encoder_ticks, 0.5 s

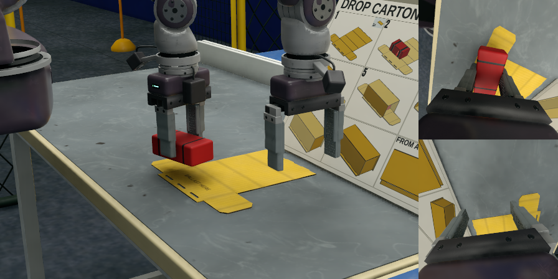R joints -5 50 17 83 1 30 -86, 508 -151 66, 0 1 -100, -100 -1 0, 94. L joints -27 40 25 100 0 15 -47, 387 23 56, 0 0 -100, 96 27 0, 49. Torso joints 773. Base. Camera -74 -965 416, 44 84 -31, 88 -47 -3
1994,2620,2239,2991,2054,2390,1064,94,1740,2504,2333,3183,2043,2219,1518,49,773,0,0,2048

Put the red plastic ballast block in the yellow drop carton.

1994,2620,2239,2991,2055,2390,1064,94,1687,2555,2316,3120,2046,2246,1425,40,773,0,0,2048
